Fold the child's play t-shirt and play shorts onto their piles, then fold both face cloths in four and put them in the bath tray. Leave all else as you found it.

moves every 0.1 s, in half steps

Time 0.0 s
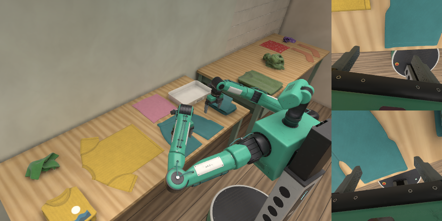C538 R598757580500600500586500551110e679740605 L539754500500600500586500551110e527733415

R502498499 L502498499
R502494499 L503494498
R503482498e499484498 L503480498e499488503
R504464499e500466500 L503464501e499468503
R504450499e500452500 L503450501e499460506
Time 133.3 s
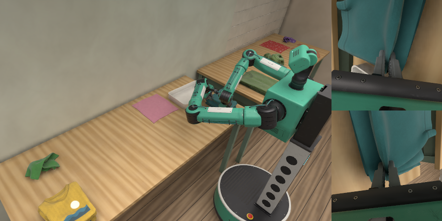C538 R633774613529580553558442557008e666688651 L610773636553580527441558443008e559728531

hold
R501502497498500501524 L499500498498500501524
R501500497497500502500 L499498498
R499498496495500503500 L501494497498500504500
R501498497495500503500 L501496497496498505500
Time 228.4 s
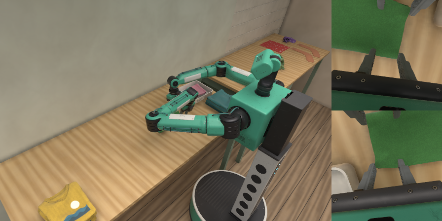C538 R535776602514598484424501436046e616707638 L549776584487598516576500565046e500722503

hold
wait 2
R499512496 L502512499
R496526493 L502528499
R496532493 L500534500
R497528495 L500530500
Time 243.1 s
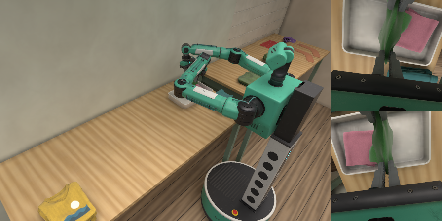C538 R559742667514598484426500433008e643691662 L574743649486598516574500567010e538702558

R466532463 L462530461497500502500
R464532464498498504500 L463528462497498502500
R465534461498498504500 L463532462497498502500
R466534463498500504500 L462530465498500504500
R465536466496500505500 L465532466496500505500
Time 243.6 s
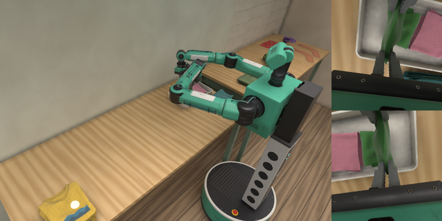C538 R549752657512598483426498433008e634697654 L564751640485598514574502567010e532705548

R466538467496500508500 L469534468494500506500
R472536468494500509497 L472536468493500507500
R476534471494500509500 L474536472493500507500
R480532477496500508500 L476534475494500506500
R483532478496500505500 L478532478496500505500e494508484
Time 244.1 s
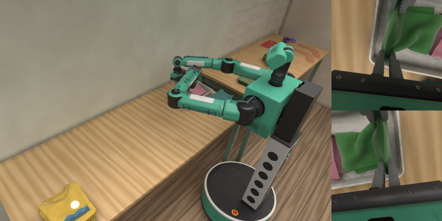C538 R540763649506597478426490433008e629704646 L554762631479597509574510567010e529709541

R486528483496500505500 L482530481496500505500e496502491
R487526484496498505497 L486526486496500505500e498508494
R494516492498500504500 L494516492
R501504494499500503500
hold
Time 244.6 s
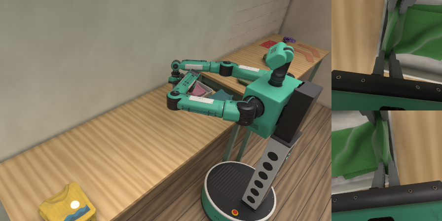C538 R536768645504597475426486434008e626708642 L551768628476597507574513566010e529710539

hold
hold
L502498499
R503494498 L501494497498498501500
R501490497498500504500 L499490498497498502500
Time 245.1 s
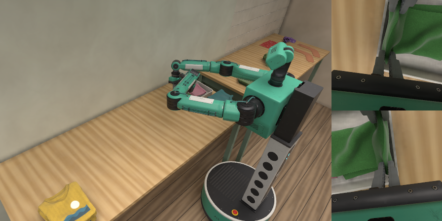C538 R536768645504597476427486433008e626708642 L551767628476597506573514567010e529710539

R497486495496500505500 L498486497497500502500
R498484497496500505500 L498486497496500505500
R497482495496500505500 L497484495496500505500
R498482497496500505500 L498484497496500505500
R499486498 L499488498
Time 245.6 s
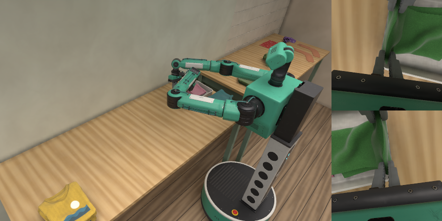C538 R534764645500596472427481434008e626706642 L549764628473596503573518566010e529708540

hold
L502498499
hold
hold
R512512507 L508512504
R517524515 L515526512
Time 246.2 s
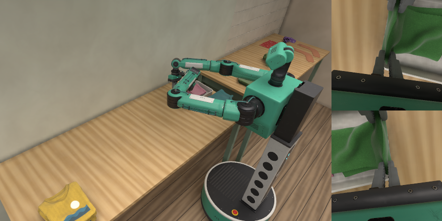C538 R534765645500596472427481434008e626707642 L550765628473596503573518566010e529708540

R523530523498502501500e511514517 L521534520498502501500
R525528527 L523532523
R529524529 L527528526500502500500
R531522525 L530526528
R532520527501502502500 L533522528e520508537
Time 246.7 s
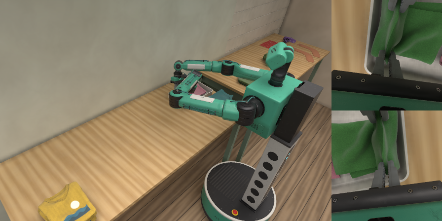C538 R539772651500596472427481435008e632710650 L554772634472596503574519565010e533713548

R530520528502502499500 L534518526500502500500e519508533
R530518531502502499500 L531514525502504499500e518514527
R528514527502502499500 L528512524e519512528
R528514527502502499500 L526514521501502497500
R525512524502502499500 L523512521
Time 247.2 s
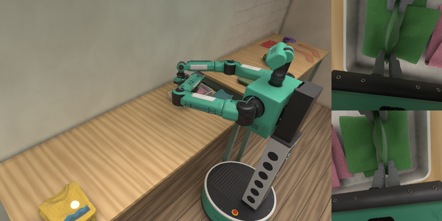C538 R547778659501596473425483436008e638713657 L562778641473596505575518564010e537715555

R522512522 L521512520502500496500
R518512519502500499500 L521510517
L514506510
R505502504502500499500
hold
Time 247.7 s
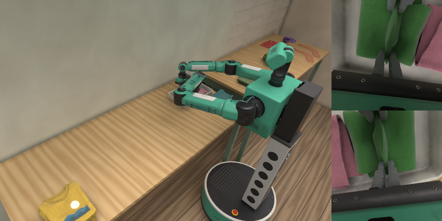C538 R550780663501596473425484436008e641714659 L565780645475597506575516564010e540717558

R502498499 L502498496
hold
R506500501502500499500 L507500500501500497500
R509502503503500498500 L511504502502500496500
R509502503 L510504501
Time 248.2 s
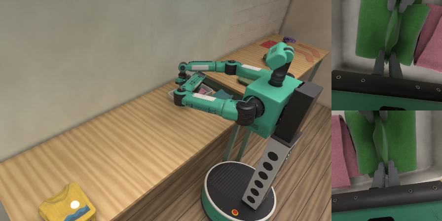C538 R551781663503597475424485436008e641714659 L566780646476597507575514564010e540718558

hold
hold
hold
R511496505502500499536 L509498503500500500534
R517494511 L517498508
R522494514 L521496513
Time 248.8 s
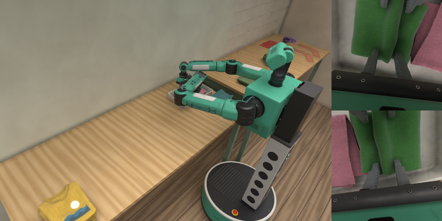C538 R553780665503597475424486436042e643714661 L568780647476597507575514564043e541718559

R519494511e511494509 L516494513
R513496506 L510494508
hold
hold
hold
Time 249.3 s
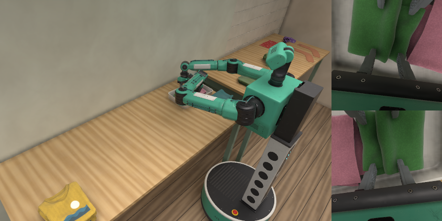C538 R555780666503597475424486436044e645713663 L570780649476597507575514564044e543718561

hold
hold
R502498499502500499497 L502500499502500499497
R502500499
R501500497503500498497 L501500497502500496497
hold
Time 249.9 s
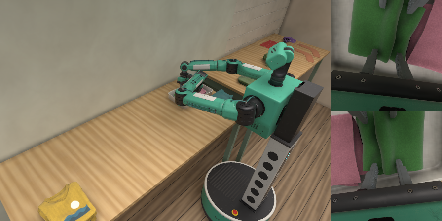C538 R555781667504597476424488436038e644713663 L570780649477597508575512564038e542718561

R502500496502500496497 L501500497502500496497
R503502498 L502500499503500498500
R501502497503500498497 L501500497503500498497
R501502497503500498500 L501500497
R499500496503500498497 L501500497502500496497
